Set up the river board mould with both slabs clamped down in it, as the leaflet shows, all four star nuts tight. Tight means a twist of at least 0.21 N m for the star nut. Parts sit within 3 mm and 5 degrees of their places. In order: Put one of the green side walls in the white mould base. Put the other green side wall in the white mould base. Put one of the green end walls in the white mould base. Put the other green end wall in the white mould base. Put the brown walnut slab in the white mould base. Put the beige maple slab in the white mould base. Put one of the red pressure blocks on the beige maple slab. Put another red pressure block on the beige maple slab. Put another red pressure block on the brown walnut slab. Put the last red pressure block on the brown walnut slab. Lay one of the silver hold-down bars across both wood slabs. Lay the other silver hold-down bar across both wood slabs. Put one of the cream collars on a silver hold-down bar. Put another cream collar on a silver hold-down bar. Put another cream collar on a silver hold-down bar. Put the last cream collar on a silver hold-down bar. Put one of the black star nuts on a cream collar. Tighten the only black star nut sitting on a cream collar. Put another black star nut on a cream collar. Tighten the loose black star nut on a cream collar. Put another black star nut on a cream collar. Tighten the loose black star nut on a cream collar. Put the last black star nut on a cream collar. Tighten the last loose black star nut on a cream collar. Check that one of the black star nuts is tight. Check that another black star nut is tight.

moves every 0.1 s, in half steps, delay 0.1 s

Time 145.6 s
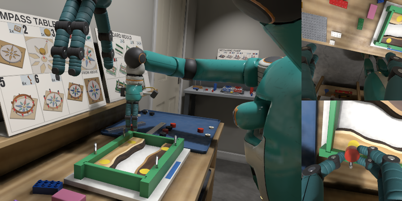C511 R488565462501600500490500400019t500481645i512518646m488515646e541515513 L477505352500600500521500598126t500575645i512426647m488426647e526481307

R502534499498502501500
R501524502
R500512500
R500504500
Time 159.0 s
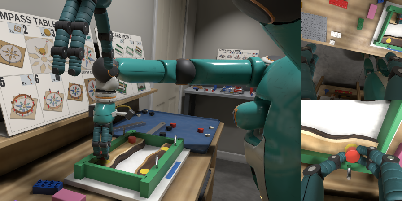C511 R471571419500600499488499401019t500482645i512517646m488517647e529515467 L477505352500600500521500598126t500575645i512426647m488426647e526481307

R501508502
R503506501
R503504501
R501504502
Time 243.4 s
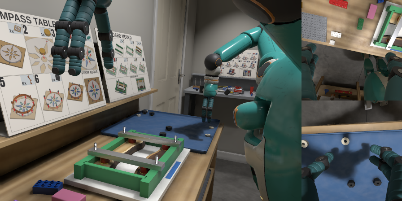C511 R567566512501600500463500407069t500457645i512542647m488543646e628471536 L477505352500600500521500598126t500575645i512426647m488426647e526481307

R514542515
R511534512
R505520509
hold
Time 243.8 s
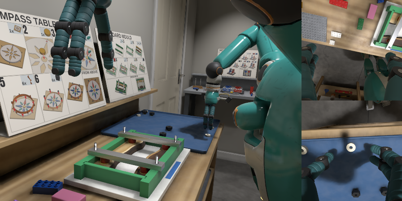C511 R570574516501600500463500407069t500457645i512542647m488543646e625469534 L477505352500600500521500598126t500575645i512426647m488426647e526481307

R501502502
hold
R500500500
hold
Rt500495501i500505501m500505501
Rt500486503i500515502m500515503
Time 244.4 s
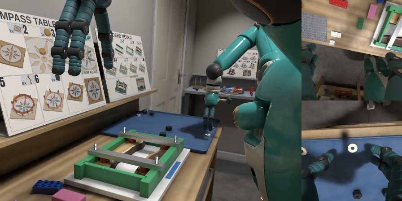C511 R570575516500600500463500407069t500456645i512542647m488543646e624469535 L477505352500600500521500598126t500575645i512426647m488426647e526481307

Rt500477502i500525501m500521502
Rt500474499i500526499m500526499
Ri500519498
Rt500489498m500511498
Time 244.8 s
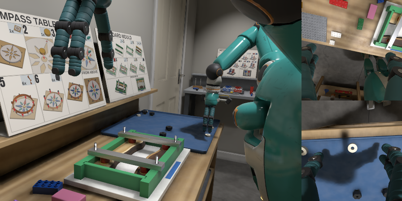C511 R570575516500600500463500407119t500432647i512568648m488567648e624469535 L477505352500600500521500598126t500575645i512426647m488426647e526481307

Rt500495499i500503499
Rt500498500
R500502500t500504500i500496500m500496500
R500504500t500505501i500497501m500496501
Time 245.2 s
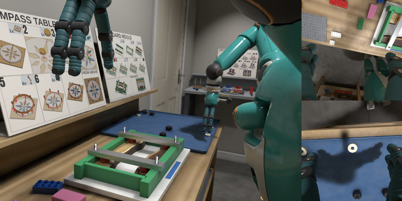C511 R570575516500600500463500407126t500424646i512573647m488574647e624469535 L477505352500600500521500598126t500575645i512426647m488426647e526481307

R498506501t500515504i500489503m500489503
R497510499t500505499i500495499m500495499
R497512499501502502500t500508499i500491499m500491499
R498514501t500504497i500494498m500493498
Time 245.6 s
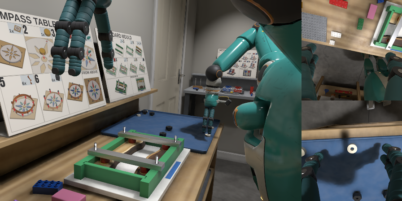C511 R570577516500600500463500407112t500435648i512565648m488564648e624471536 L477505352500600500521500598126t500575645i512426647m488426647e526481307

R500514500500500500500t500506499i500491499m500491499
R500514500t500506499i500489499m500489499
R501514502t500507500i500489500m500489500
R501514502t500507500i500488500m500488499
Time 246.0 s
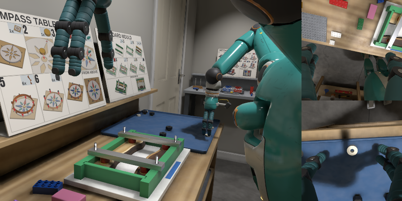C511 R570580516500600500463500407095t500442646i512554646m488553646e623473538 L477505352500600500521500598126t500575645i512426647m488426647e526481307

R498514501t500507500i500487495m500487494
R498512501t500507500i500488491m500488490
R498508501t500508500i500487485m500487486
Rt500509496i500489488m500489489
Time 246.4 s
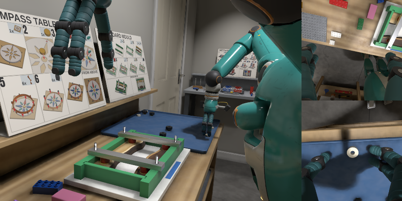C511 R570583516500600500463500407071t500450646i512538641m488537640e622476540 L477505352500600500521500598126t500575645i512426647m488426647e526481307

Rt500509492i500490492m500490493
Rt500509489i500497497m500497497
Rt500512487i500495499m500496499
Rt500511490i500497500
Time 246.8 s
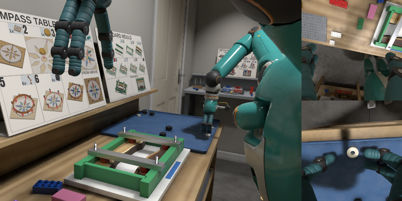C511 R570583517500600500463500407049t500462637i512528631m488527630e621476540 L477505352500600500521500598126t500575645i512426647m488426647e526481307

Rt500509494
Rt500504500
Ri500494498m500494498
Rt500502500i500499500m500500501
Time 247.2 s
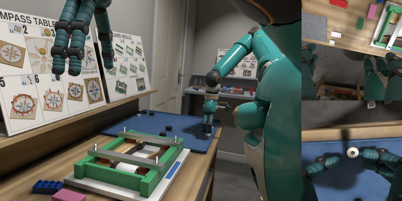C511 R570583517500600500463500407036t500472630i512525631m488525630e621476540 L477505352500600500521500598126t500575645i512426647m488426647e526481307

R500502500i500501500m500501500
R500506500
R499510498m500501500
R499514498
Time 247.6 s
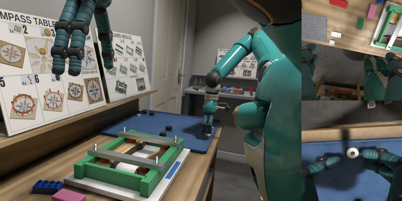C511 R570584516500600500463500407034t500474629i512525630m488525630e621477540 L477505352500600500521500598126t500575645i512426647m488426647e526481307

R499516498
R501514497
R501510497
R499508498
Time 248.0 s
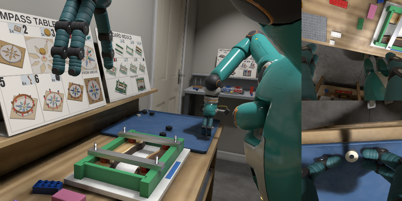C511 R570587516500600500463500407034t500474629i512525630m488525630e620481542 L477505352500600500521500598126t500575645i512426647m488426647e526481307

hold
hold
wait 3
R500502500
hold
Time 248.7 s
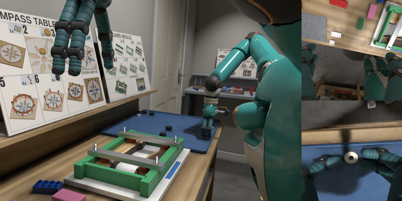C511 R569588516500600500463500407034t500474629i512525630m488525630e620482543 L477505352500600500521500598126t500575645i512426647m488426647e526481307

R502504499
hold
R500502500
hold
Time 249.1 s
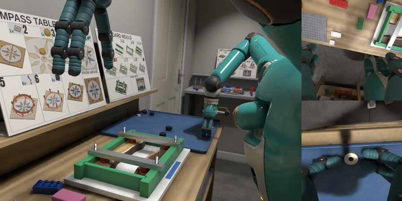C511 R569589516500600500463500407034t500474629i512525630m488525630e620483543 L477505352500600500521500598126t500575645i512426647m488426647e526481307

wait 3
R500502500
hold
R500502500
R500502500
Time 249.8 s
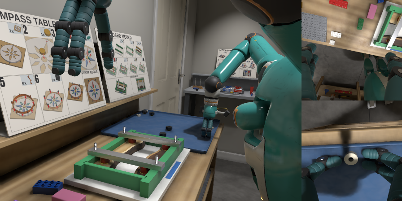C511 R569589516500600500463500407034t500474629i512525630m488525630e620483544 L477505352500600500521500598126t500575645i512426647m488426647e526481307

R500502500
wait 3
R500502500
Ri500500501m500500501
hold
hold
Rm500501501
hold
hold
Rt500505500i500495500m500495500
hold
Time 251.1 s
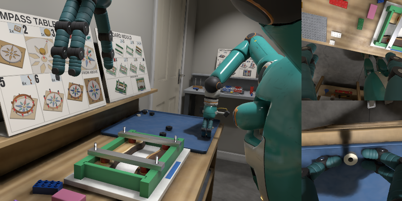C511 R569589516500600500463500407034t500474629i512525630m488524630e620483544 L477505352500600500521500598126t500575645i512426647m488426647e526481307

hold
Rt500503500i500495500m500495500
Ri500496500m500495500
Rt500502500i500496500
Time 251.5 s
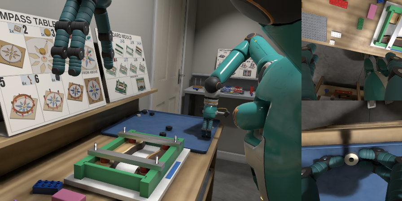C511 R569589516500600500463500407023t500479629i512519630m488519630e620484544 L477505352500600500521500598126t500575645i512426647m488426647e526481307

Rt500503500i500496500m500496500
Rt500504500i500496500m500496500
Rt500501500i500496500m500496500
Ri500499500m500499500
Rt500502499i500499499m500499499
Rm500499499
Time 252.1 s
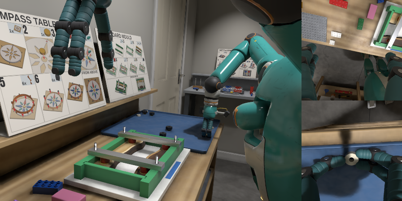C511 R569589516500600500463500407017t500481629i512515630m488514630e620484544 L477505352500600500521500598126t500575645i512426647m488426647e526481307

Rt500504499i500497499m500497499
R500498500
R500494500
R500488500
R500482500
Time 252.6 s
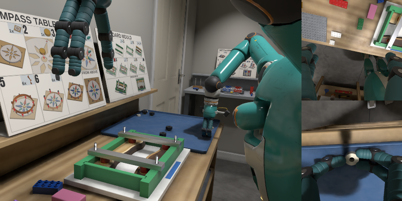C511 R570588516500600500463500407016t500482629i512515631m488514631e620483543 L477505352500600500521500598126t500575645i512426647m488426647e526481307

R500480500
R498482501
R499488498498500501500
R500494500
